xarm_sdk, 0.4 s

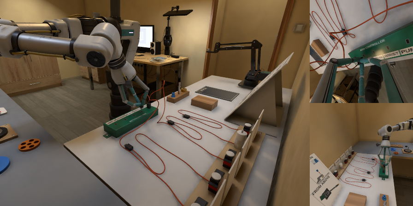R 371 -192 74, -2 49 -87, -87 -44 -23, 4, tips 0 -10 198, 0 1 197, -12 9 199. Camera 822 -641 358, -58 71 -40, 77 64 1
arm.set_servo_cartesian([371.2, -191.7, 74.3, -165.4, 25.5, -56.7])
arm.set_gripper_position(21)
arm.move_thumb(0.0, -10.2, 198.2)
arm.move_index(0.4, 0.6, 196.9)
arm.move_middle(-11.8, 8.7, 199.2)

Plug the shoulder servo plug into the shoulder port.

arm.set_servo_cartesian([372.2, -190.9, 61.3, -165.5, 23.7, -56.8])
arm.set_gripper_position(95)
arm.move_thumb(-1.5, 13.9, 188.2)
arm.move_index(-8.2, -3.5, 193.8)
arm.move_middle(15.3, -21.2, 181.2)
